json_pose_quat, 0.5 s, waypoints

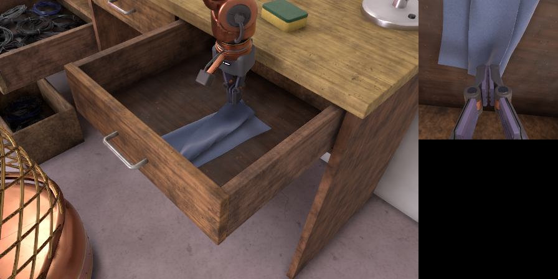R 135 -701 686, 11 -7 -99, 54 84 -1, 0. Camera -506 -659 1188, 71 1 -71, 3 -100 2
{"arm": {"position": [0.135, -0.701, 0.686], "rotation": [0.062, 0.280, 0.958, -0.021], "gripper": 0.000}}

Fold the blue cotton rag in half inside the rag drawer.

{"arm": {"position": [0.110, -0.763, 0.650], "rotation": [0.114, 0.415, 0.902, -0.040]}}
